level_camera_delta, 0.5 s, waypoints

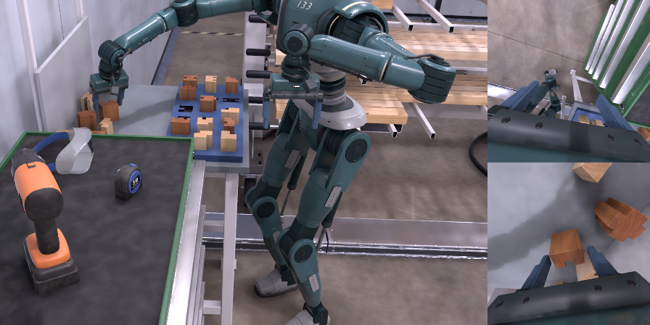R -412 768 1605, -19 94 28, -83 0 -56, 71. L 140 592 1170, 0 100 0, -100 0 -8, 110. Base. Camera 825, 2 52 85, 100 -4 0

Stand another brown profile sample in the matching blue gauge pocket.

R499515500 L500500500
